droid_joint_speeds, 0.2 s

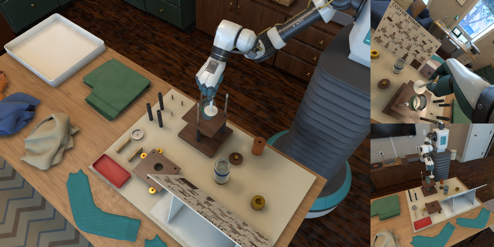R joints 34 33 108 37 -97 8, 536 -362 323, 8 3 -100, 99 7 8, 0, tips 15 35 124, 16 54 125, 6 45 63, -10 43 56, -22 42 51. Torso joints 417. Base. Camera 1127 36 1199, -42 -38 -83, -63 78 -3

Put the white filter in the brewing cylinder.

[-0.12, 0.61, 0.01, 0.74, 0.03, -0.18, 1.00, 0.000, 0.000, 0.000, 0.000, 0.000, 0.000, 0.000, 0.000, 0.000, 0.000, 0.000, 0.000, 0.000, 0.000, 0.000, 0.000, 0.000, 0.000, 0.00]
